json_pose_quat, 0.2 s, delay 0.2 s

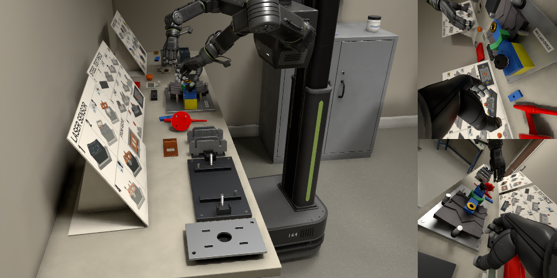R 474 -224 122, -1 1 -100, 33 94 0, 48, tips 12 9 104, 18 70 105, 3 70 105, -10 71 102, -23 72 92. L 478 129 146, 53 38 -76, -48 87 10, 51, tips 13 -8 104, 18 -71 105, 3 -74 105, -10 -73 102, -23 -74 92. Base. Camera 705 1520 644, -19 -86 -47, -98 22 0
{"right": {"position": [0.474, -0.224, 0.122], "rotation": [0.003, -0.167, -0.986, -0.003], "gripper": 0.048, "thumb": [0.012, 0.009, 0.104], "index": [0.018, 0.070, 0.105], "middle": [0.003, 0.070, 0.105], "ring": [-0.010, 0.071, 0.102], "little": [-0.023, 0.072, 0.092]}, "left": {"position": [0.478, 0.129, 0.146], "rotation": [0.322, -0.218, 0.912, 0.133], "gripper": 0.051, "thumb": [0.013, -0.008, 0.104], "index": [0.018, -0.071, 0.105], "middle": [0.003, -0.074, 0.105], "ring": [-0.010, -0.073, 0.102], "little": [-0.023, -0.074, 0.092]}, "base": [0.000, 0.000, 0.000]}

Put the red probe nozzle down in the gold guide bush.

{"right": {"gripper": 0.049, "little": [-0.023, 0.071, 0.092]}, "left": {"position": [0.481, 0.174, 0.132], "rotation": [0.385, -0.079, 0.906, 0.160], "gripper": 0.047, "thumb": [0.013, -0.010, 0.104], "index": [0.018, -0.069, 0.105], "middle": [0.004, -0.072, 0.105], "ring": [-0.010, -0.070, 0.102], "little": [-0.023, -0.072, 0.092]}}
